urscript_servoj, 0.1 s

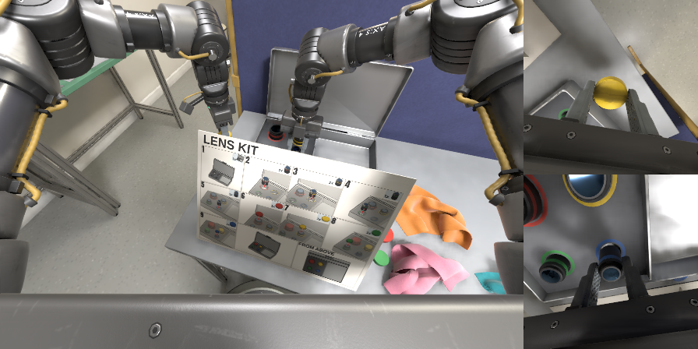R joints 110 7 -128 83 -56 32 4, 557 -108 77, -13 4 -99, -30 -96 0, 31. L joints 108 9 -116 79 -71 22 92, 593 121 113, 0 0 -100, 92 39 0, 43. Torso joints 661. Base. Head 0 54. Camera 123 0 547, 58 0 -81, 0 -100 0
servoj([1.9229, 0.1193, -2.2344, 1.4571, -0.9797, 0.5506, 0.0772]) # right
rq_move(184) # right
servoj([1.8850, 0.1654, -2.0178, 1.3721, -1.2449, 0.3788, 1.5970]) # left
rq_move(156) # left
set_torso([0.661])
set_base([0.000, 0.000, 0.0000])
set_head([0.0017, 0.9470])

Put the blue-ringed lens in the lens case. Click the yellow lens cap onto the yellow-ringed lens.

servoj([1.9184, 0.1223, -2.2348, 1.4616, -0.9776, 0.5436, 0.0786]) # right
rq_move(254) # right
rq_move(178) # left
set_base([0.000, 0.000, 0.0001])
